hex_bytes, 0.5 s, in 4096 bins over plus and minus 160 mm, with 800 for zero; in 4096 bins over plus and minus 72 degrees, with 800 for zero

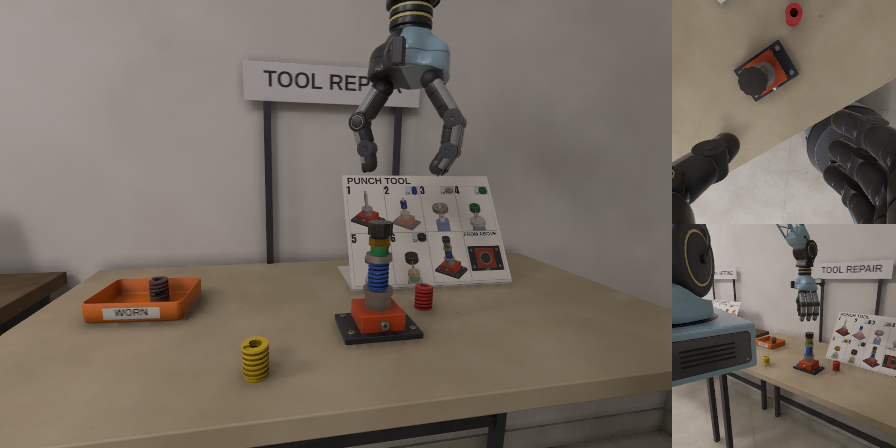R 103 -4 533, 0 100 0, 91 0 -41, 85, tips 0 -55 176, 30 53 178, 0 54 178, -30 53 178. Camera 1124, 0 18 98, 100 -1 0

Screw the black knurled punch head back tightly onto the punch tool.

done
